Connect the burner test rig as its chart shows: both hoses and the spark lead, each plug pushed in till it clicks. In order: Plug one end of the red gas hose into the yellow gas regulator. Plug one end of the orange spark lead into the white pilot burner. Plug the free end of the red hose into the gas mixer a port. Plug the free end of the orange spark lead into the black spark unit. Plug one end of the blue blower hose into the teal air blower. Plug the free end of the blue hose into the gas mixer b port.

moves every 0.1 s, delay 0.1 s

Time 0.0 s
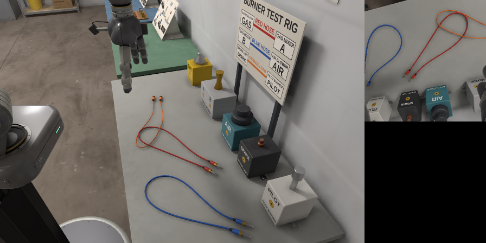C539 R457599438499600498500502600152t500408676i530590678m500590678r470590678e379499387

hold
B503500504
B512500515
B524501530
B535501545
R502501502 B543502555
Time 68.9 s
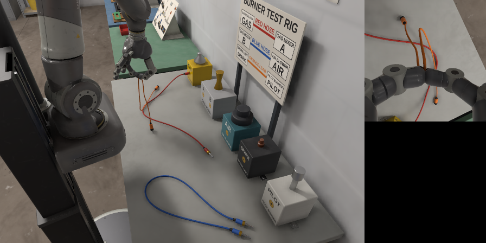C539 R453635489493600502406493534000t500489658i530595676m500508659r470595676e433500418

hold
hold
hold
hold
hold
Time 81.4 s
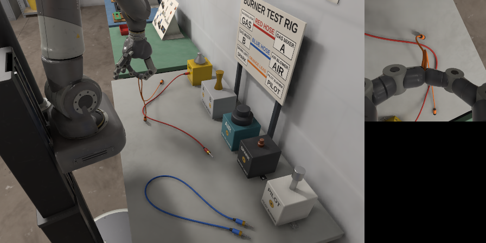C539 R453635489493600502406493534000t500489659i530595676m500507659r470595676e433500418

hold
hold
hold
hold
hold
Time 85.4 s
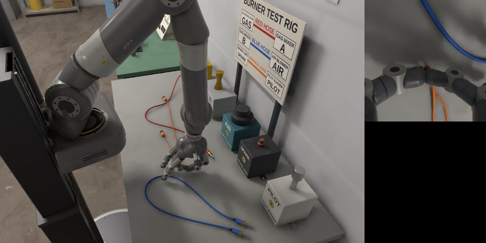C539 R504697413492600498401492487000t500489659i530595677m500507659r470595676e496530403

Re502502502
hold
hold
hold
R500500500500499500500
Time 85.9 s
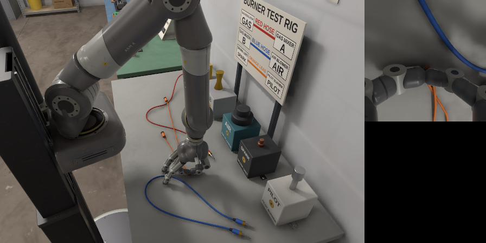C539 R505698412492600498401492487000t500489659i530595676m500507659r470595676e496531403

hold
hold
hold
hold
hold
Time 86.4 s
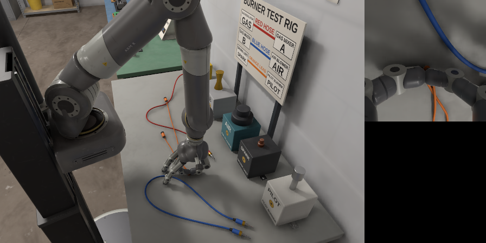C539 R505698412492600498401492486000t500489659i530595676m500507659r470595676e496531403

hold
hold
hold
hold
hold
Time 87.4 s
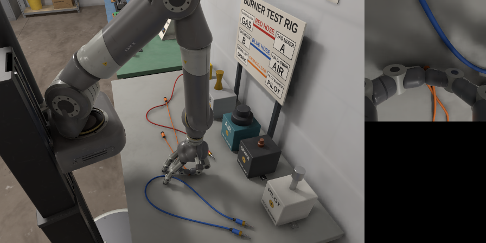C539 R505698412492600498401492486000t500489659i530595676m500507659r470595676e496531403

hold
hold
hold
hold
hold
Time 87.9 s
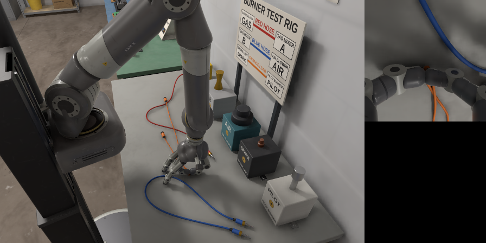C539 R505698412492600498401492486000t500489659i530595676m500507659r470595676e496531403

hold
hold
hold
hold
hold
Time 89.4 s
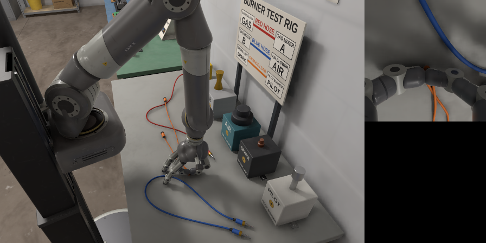C539 R505698412492600498401492486000t500489659i530595676m500507659r470595676e496531403

hold
hold
hold
hold
hold
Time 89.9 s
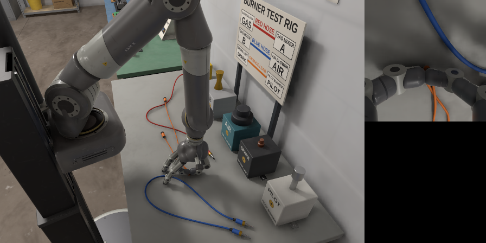C539 R505698412492600498401492486000t500489659i530595676m500507659r470595676e496531403

hold
hold
hold
hold
hold
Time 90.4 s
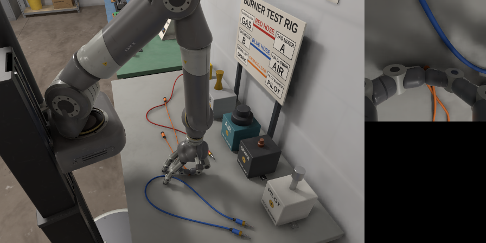C539 R505698412492600498401492486000t500489659i530595676m500507659r470595676e496531403

hold
hold
hold
hold
hold
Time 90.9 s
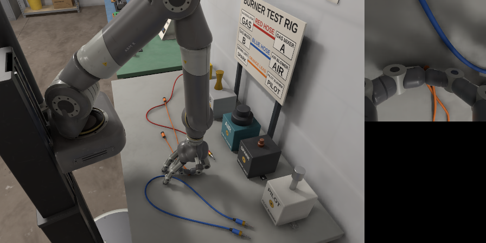C539 R505698412492600498401492486000t500489659i530595676m500507659r470595676e496531403

hold
hold
hold
hold
hold
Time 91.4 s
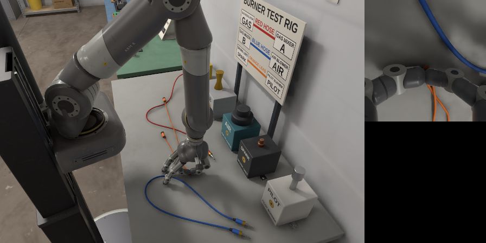C539 R505698412492600498401492486000t500489659i530595676m500507659r470595676e496531403

hold
hold
hold
hold
hold
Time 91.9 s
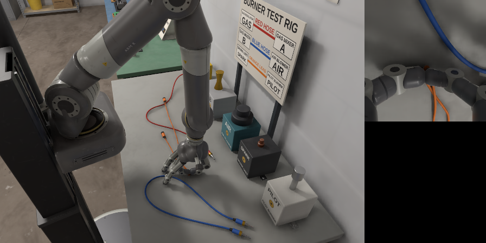C539 R505698412492600498401492486000t500489659i530595676m500507659r470595676e496531403

Rt500518487i500501499m500474481r500501499
R500500499t500508493i500511494m500486490r500511494
Rt500494499i500521487m500504498r500520489
Rt500488499i500522486m500514500r500520488
Rt500487500i500516489m500516501r500516489
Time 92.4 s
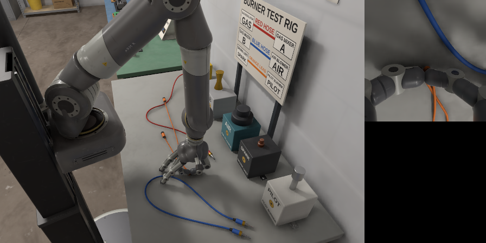C539 R505698412492600498401492486003t500485657i530613666m500511658r470613667e496531403

Ri500511492m500512502r500511491
Rt500496500i500507494m500504501r500508493
hold
hold
R501499500
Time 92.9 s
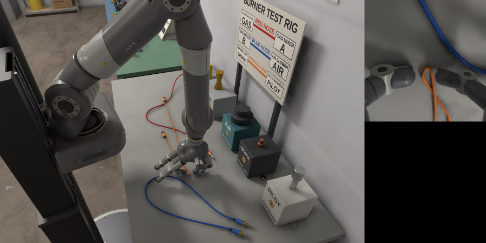C539 R505698412492600498401492486023t500476657i530624657m500522660r470624657e496531403

R500497499
R500495499
R500489500
R503480501
R505470503
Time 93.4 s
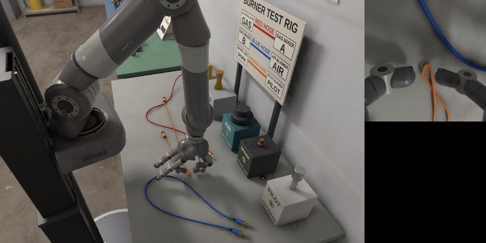C539 R505693412492600498401492486022t500476658i530624657m500522660r470624657e492527400

R506461507
R504460516500499500500
R495470531500497501500
R485482542500497501500
R480492546500496500500
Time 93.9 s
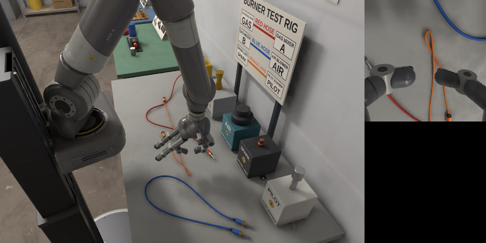C539 R504675425493600497402492483022t500476658i530624657m500522660r470624657e478515401

R477497546500496500500
R476499546501496501500
R474500546501496501500
R472501543500495500500
R471506540501495499500
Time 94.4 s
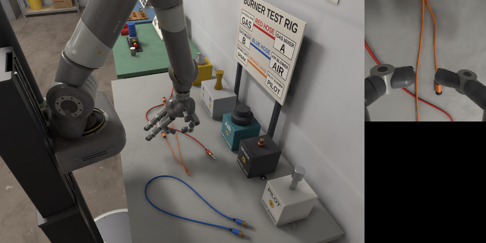C539 R491675451493600496403492475022t500476658i530624657m500522660r470624657e476515417

R473517533502495498500
R476524524502494497500e502513537
R480524512502495496500e498511534
R485518503502496497500e492507529
R492509499e493503517
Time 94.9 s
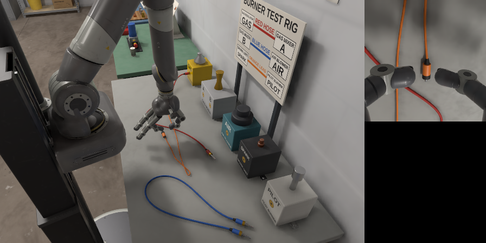C539 R479685462499600498406498466022t500476658i530624657m500522660r470624657e475520436

Re497500504
hold
hold
R499509502
R498519505500501500500
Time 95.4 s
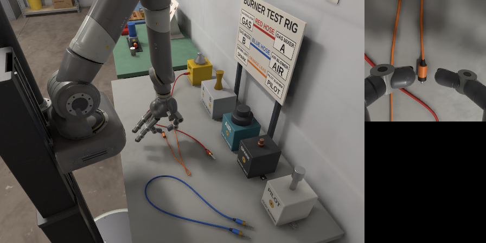C539 R479688462499600499406498466022t500476658i530624657m500522660r470624657e475522439

R498523506
R499522503
R499518501
R499513501
R500507500
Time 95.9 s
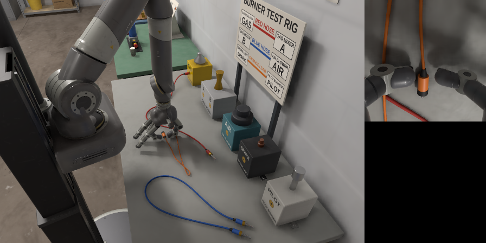C539 R478699464498600499406498466022t500476658i530624657m500522660r470624657e476530452

R500502500
hold
hold
Rt500504500m500496500
R500499499t500505500m500495500
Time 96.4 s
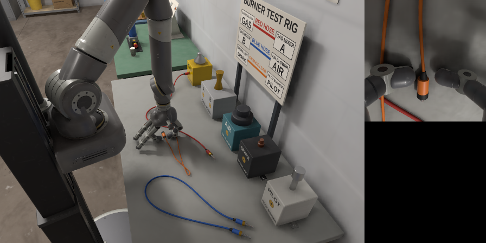C539 R478699464499600499406498466021t500477658i530624657m500521660r470624657e476531453

Rm500495500
R500500499t500504500m500495500
Rm500495500
Rt500503500m500495500
Rt500504500m500495500
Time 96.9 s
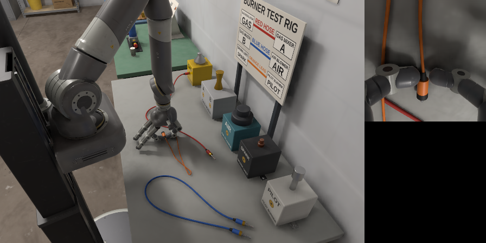C539 R478699464499600499406498466008t500482658i530624657m500513660r470624657e476531453

Rt500504500m500495500
Rt500504500m500495500
Rt500504500m500496500
Rt500501499i500499501m500498498r500499501
Rt500501498i500496504m500495496r500494505
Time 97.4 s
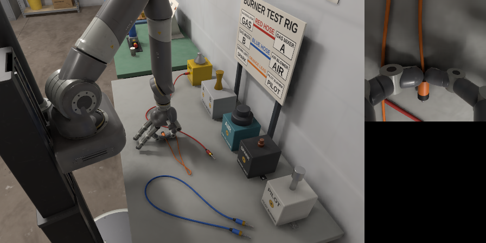C539 R478699464499600499406498466001t500486659i530624657m500510661r470624657e476531452

Ri500494505r500493506
Rt500503498i500492506m500494497r500492506
Ri500492506r500492506
Rt500503499i500492506m500496499r500492506
Ri500493505r500492505
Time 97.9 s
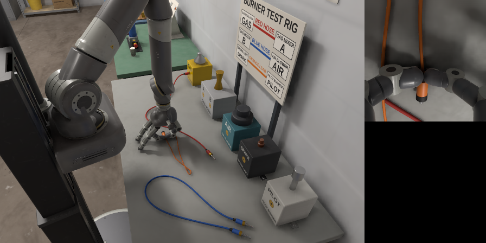C539 R478699464499600499406498466000t500485658i530614665m500508660r470613666e476531453

Ri500492505m500496498r500492505
R501493501t500506497i500493505m500492495r500493504
R502485502m500491495
R504473506t500507497i500498502m500490494r500498501
R508463509500501500500i500498501m500489494r500498501
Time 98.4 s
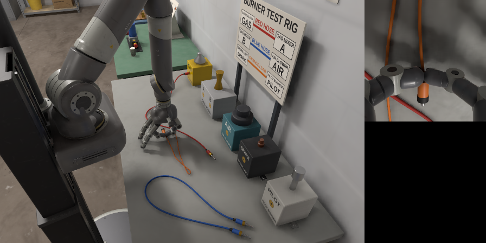C539 R479692465499600499406499466000t500486657i530606671m500508660r470605671e476526445

R516461500500504500500t500507496m500488493r500498502
R524464486500509500500t500507496m500487493r500498501
R529476472500513500500t500508496m500486492r500499500
R531490462500516500500t500509495m500486491r500501499
R531498458500518500500i500501499m500485491
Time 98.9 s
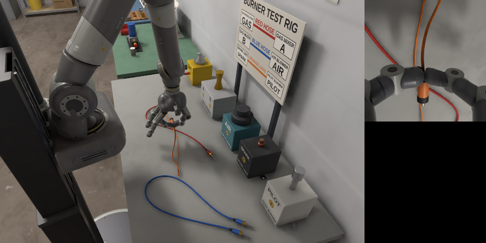C539 R491677455500600499401499485000t500487658i530604672m500508660r470603672e475516421

R530499457499517500500i500499501r500500501
R529499455499517500500i500495502r500495503
R527500454500517499500i500493503r500493504
R524500453499518499500
R521499453499518500500i500496502r500495502
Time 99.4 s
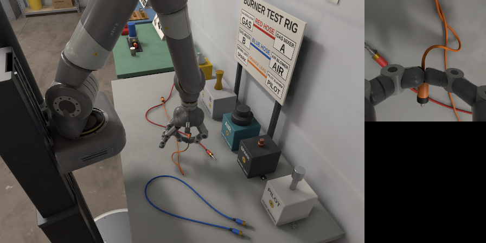C539 R506677429499600498402500519000t500487658i530598674m500508660r470599675e478515405

R517499453499518500500
R514500452499518499500
R515500454499518499500
R518499455499518499500
R523499455499518500500i500499501r500499500
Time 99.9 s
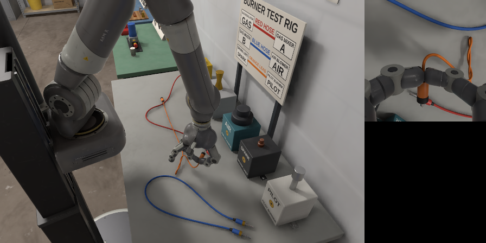C539 R515676403499600498414501552000t500487658i530596676m500507660r470595676e478516391

R526500455499518500500
R527500456499518500500
R527499456499518500500t500510494m500484490e507508484
R527499456499518499500t500512493m500481488
R528500456498518499500t500514492m500478485
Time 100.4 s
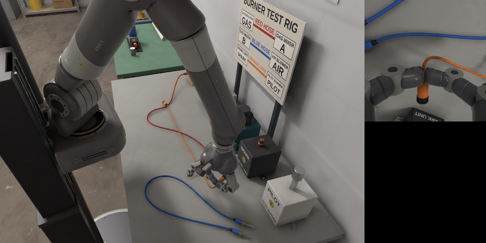C539 R529676378498600497438501578000t500487658i530595676m500507660r470594676e481520380

R530503460499518500500t500516490m500476482
R533507465499517500500t500517489m500473480
R536515480499514499500t500517488m500473479r500501500
R537522496499511499500t500518488i500501499m500472479
R532521505499507500500m500471478r500501500
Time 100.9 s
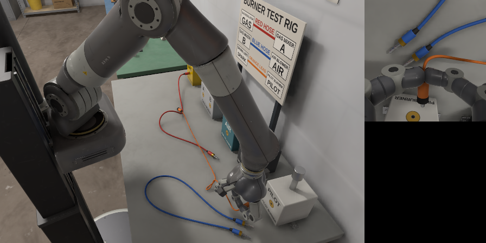C539 R547683363497600497463502593000t500488658i530595676m500508661r470595676e492533374

R524515507499504499500t500519487m500471477
R514507505
R504501502500500499500i500499500m500470477r500499500
R500500501m500471477
Rt500515490i500496502m500475482r500497502
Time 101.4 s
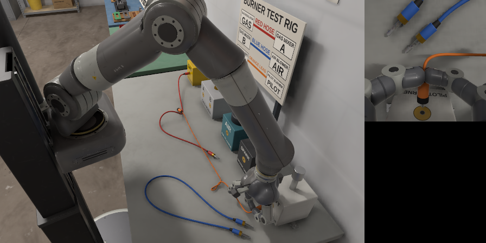C539 R554687365497600497467502594000t500488658i530595676m500508661r470594676e497538375

Rt500512493i500494503m500480487r500494503
Rt500509494i500495502m500484490r500495502
Ri500499500r500499500
Ri500502499r500503499
hold
R502500501i500503499r500503499
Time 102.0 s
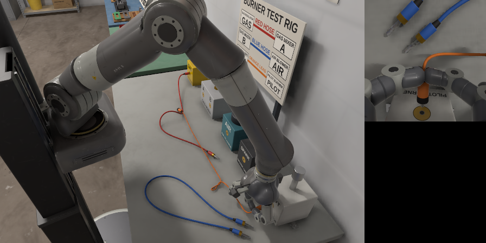C539 R554687365497600497467502594000t500488658i530591677m500508661r470592677e497538375

R504501502
R505502502
R505501501500501500500
R505500501
R504500502
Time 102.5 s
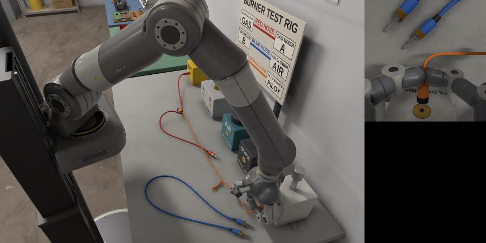C539 R556687366497600497468502595000t500488658i530593677m500508661r470594677e498540375

R505500502
R505500501
R504498502
R502496503
R502494503t500511494i500501500m500483489
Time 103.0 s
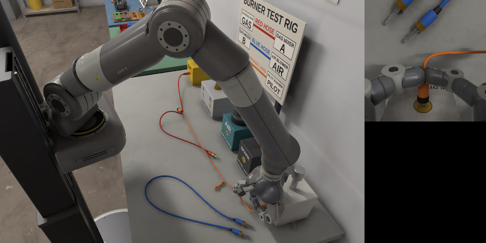C539 R558687366497600497468502595000t500487659i530593677m500508661r470594677e499540376

R503494503t500513492m500480486
R505496504t500515491m500477484
R507497504t500516489m500474481
R509498504t500518487m500472478
R510498505t500520485m500469475
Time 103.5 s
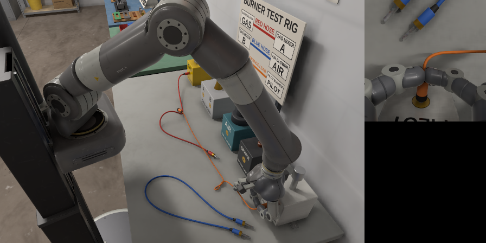C539 R559686367496600497468502595000t500488659i530594677m500508662r470594677e499540377

R511498505
R509498504
R508498503
R507498502
R505497502
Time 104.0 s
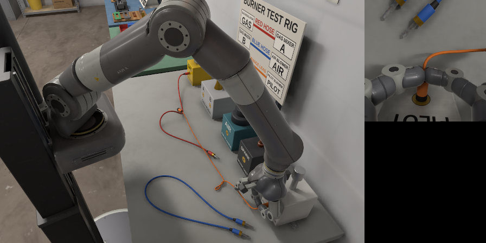C539 R559686367496600497468502595000t500488659i530594677m500508662r470594677e499541377

R503497501
R502498501
hold
hold
hold
hold
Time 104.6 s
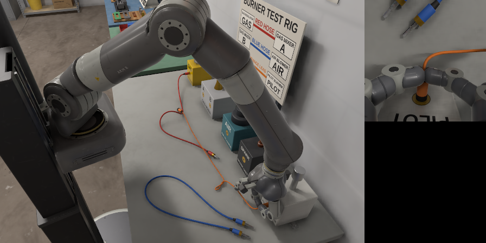C539 R559686367497600497468502595000t500488659i530594677m500508662r470594677e499540377

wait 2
R502498501t500519486i500502499m500471477r500502499
R501498501t500509492i500512494m500484486r500512494
R500497501t500496497i500524486m500503495r500521487
R498496500t500489500i500522486m500514498r500522486
R495494499t500487501i500519486m500515500r500516489
R491492497t500490501i500510492m500513502r500510492
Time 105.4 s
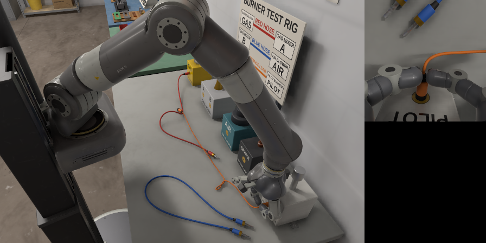C539 R558684367497600497468502595014t500480658i530619662m500518659r470617663e498538377

R486488496t500496500i500506495m500505501r500508494
R479484496500499501500m500501500
R471480501500497501500m500499500
R465479510501493500500
R465485524500489500500
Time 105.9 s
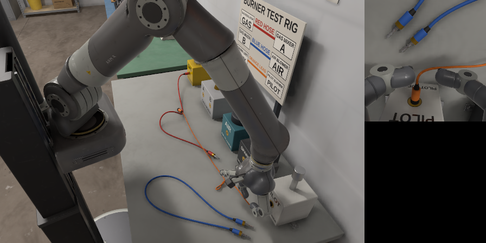C539 R545675368498600497462502593023t500476658i530624657m500522660r470625657e487527377

R469492536500486501500
R476497544500483501500
R480498547500482501500
R483499547500483501500
R485499548500483501500
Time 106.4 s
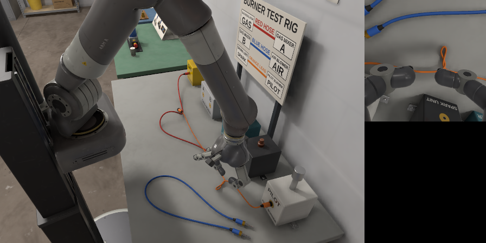C539 R533673392498600496435502576023t500476658i530625657m500522660r470625657e482519388

R485500549500483500500
R483500550501483500500
R483500551500483501500
R485500551500482500500
R484501551500482500500e498499526
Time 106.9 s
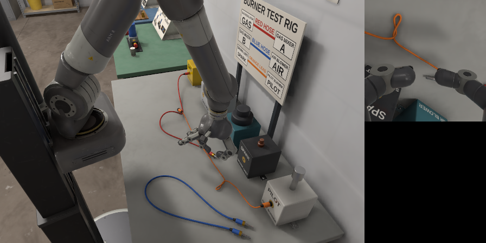C539 R525673420500600495413502550023t500476658i530625657m500522660r470625657e481517401

R483500550501483500500e498500526
R483500549501483500500
R483500548500483501500
R481500547500483501500
R481500547501483500500
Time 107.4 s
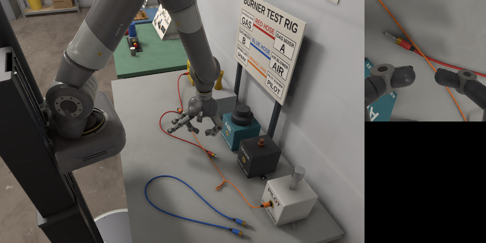C539 R516673448501600495402502519023t500476658i530625657m500522660r470625657e481518415

R481500547500483500500
R483499547500482500500
R484501548501482500500
R484505547501484501500
R487515541501486502500
